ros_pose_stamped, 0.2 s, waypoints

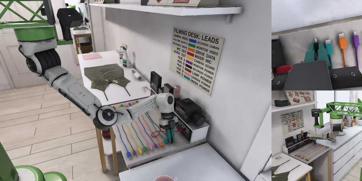R 883 -245 817, 0 -42 -91, -100 0 0, 11. Base. Camera 473 -799 1492, 30 82 -48, 94 -35 -1
pose: {position: {x: 0.8828, y: -0.2454, z: 0.8173}, orientation: {x: 0.691, y: -0.690, z: 0.151, w: 0.152}}
gripper: {position: 0.0115}
base: {forward: 0.0000, left: 0.0000, turn_left: 0.000}

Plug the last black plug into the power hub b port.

pose: {position: {x: 0.8828, y: -0.2454, z: 0.8173}, orientation: {x: 0.691, y: -0.690, z: 0.151, w: 0.153}}
gripper: {position: 0.0000}
base: {forward: 0.0001, left: 0.0000, turn_left: 0.000}
